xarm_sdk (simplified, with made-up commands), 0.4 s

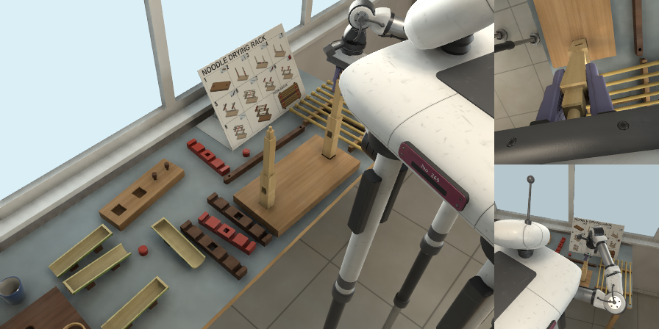R 531 -76 306, -5 17 -98, 96 29 0, 22. Base. Camera -287 663 1100, 61 -32 -72, -47 -88 0
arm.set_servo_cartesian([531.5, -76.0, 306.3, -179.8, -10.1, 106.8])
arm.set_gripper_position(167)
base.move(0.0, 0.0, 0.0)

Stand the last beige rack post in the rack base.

arm.set_servo_cartesian([531.3, -76.4, 296.0, -179.8, -10.1, 106.8])
arm.set_gripper_position(0)
